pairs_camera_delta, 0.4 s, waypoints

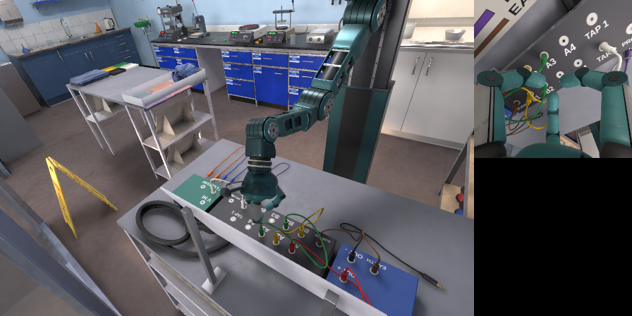R 70 154 687, 11 76 64, 23 -64 73, 24, tips 0 -20 136, 17 10 137, -17 10 137. Base. Camera 1503, -12 -79 -60

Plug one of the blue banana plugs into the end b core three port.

position x=+6 y=-59 z=+41 rotation rx=+6.8 ry=-24.7 rz=-10.9 grip=+1 thumb thumb_x=+0 thumb_y=+0 thumb_z=+0 index index_x=+0 index_y=+1 index_z=+0 middle middle_x=+0 middle_y=+0 middle_z=+0 | base forward=+0 left=+0 turn_left=+0.0
